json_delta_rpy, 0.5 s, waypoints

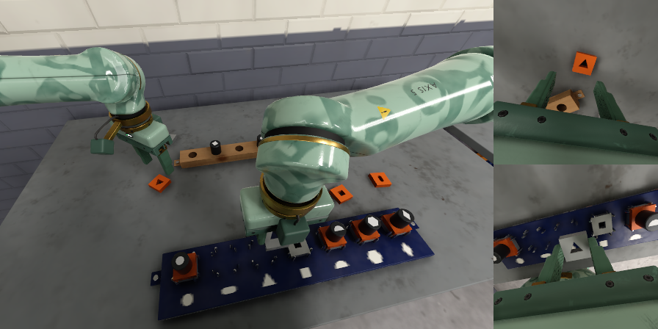R 308 -46 109, 1 1 -100, 19 -98 0, 40. L 489 216 82, 0 0 -100, 47 88 0, 60. Base. Head 0 49. Camera 172 3 442, 66 0 -75, 0 -100 0

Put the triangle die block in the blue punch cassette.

{"right": {"position": {"x": 0.3, "y": -1.9, "z": 0.2}, "rotation": {"roll": 0.2, "pitch": 0.0, "yaw": 0.0}, "grip": 0.28}, "left": {"position": {"x": 0.1, "y": -1.7, "z": 0.3}, "rotation": {"roll": 0.1, "pitch": 0.0, "yaw": 0.0}}, "base": {"forward": -4.3, "left": 19.0, "turn_left": 0.0}, "head": {"pan": 0.1, "tilt": 0.0}}
